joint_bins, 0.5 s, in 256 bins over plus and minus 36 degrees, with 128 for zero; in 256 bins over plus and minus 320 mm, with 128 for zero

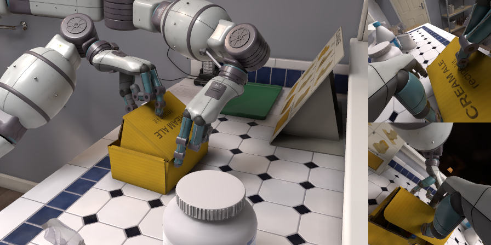R joints 68 4 -54 109 -15 -105 50, 722 114 141, 38 -15 -91, 91 -8 40, 30, tips 21 22 153, 22 91 154, 8 54 84. L joints 107 22 -93 46 129 -83 -69, 848 98 83, -24 1 -97, 5 100 0, 76, tips 21 7 153, 21 -123 154, 9 -55 93. Torso joints 489. Base. Camera 1149 -580 474, -39 82 -41, 90 43 0

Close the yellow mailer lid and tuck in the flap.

122 135 114 134 109 137 141 66 128 127 128 128 129 128 128 128 130 128 128 128 129 128 128 128 162 128 128 128 128 128 128 128 128 128 128 128 128 128
